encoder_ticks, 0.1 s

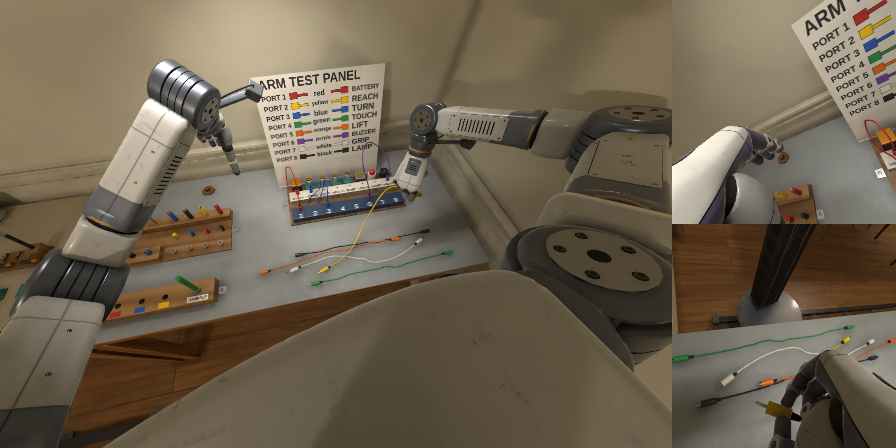R joints 69 75 -89 92 101 -83 -103, 410 -460 188, 4 -34 -94, -49 81 -32, 2, tips 17 34 106, 18 57 108, 6 45 63, -10 43 56, -22 42 51. L joints 64 7 -53 88 25 -99 53, 625 -13 356, 0 0 -100, -100 0 0, 96, tips 15 12 123, 21 -106 124, 4 -106 125, -13 -107 122, -28 -104 102. Torso joints 843. Base. Camera 111 -32 741, 48 -25 -84, -46 -89 0
2838,2898,1038,3094,3193,1105,876,2,17,34,106,18,57,108,6,45,63,-10,43,56,-22,42,51,2773,2126,1449,3049,2336,921,2646,96,15,12,123,21,-106,124,4,-106,125,-13,-107,122,-28,-104,102,843,0,0,2048

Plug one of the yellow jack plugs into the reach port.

2842,2891,1065,3132,3175,1220,995,0,18,40,104,20,51,105,6,45,63,-10,42,57,-21,42,51,2773,2126,1449,3049,2336,921,2646,96,15,12,123,21,-106,124,4,-106,125,-13,-107,122,-28,-104,102,843,0,0,2048
